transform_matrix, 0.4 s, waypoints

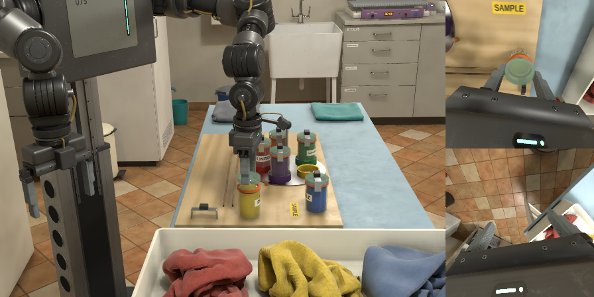R 500 -397 1068, 0 0 -100, 0 100 0, 110. L 574 72 977, 0 0 -100, 45 -89 0, 59. Base. Camera 1370 -865 1522, -64 68 -36, 74 68 -4
right matrix: -1.000 0.000 0.000 0.500 0.000 1.000 0.000 -0.397 0.000 0.000 -1.000 1.068; gripper: 0.110
left matrix: 0.891 0.455 -0.001 0.574 0.455 -0.891 -0.002 0.072 -0.001 0.001 -1.000 0.977; gripper: 0.059
base: 0.000 0.000 0.000

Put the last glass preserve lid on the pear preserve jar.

right matrix: -1.000 0.001 0.000 0.499 0.001 1.000 0.000 -0.397 0.000 0.000 -1.000 1.067
left matrix: 0.891 0.454 0.000 0.573 0.454 -0.891 -0.001 0.071 -0.001 0.001 -1.000 0.970; gripper: 0.049
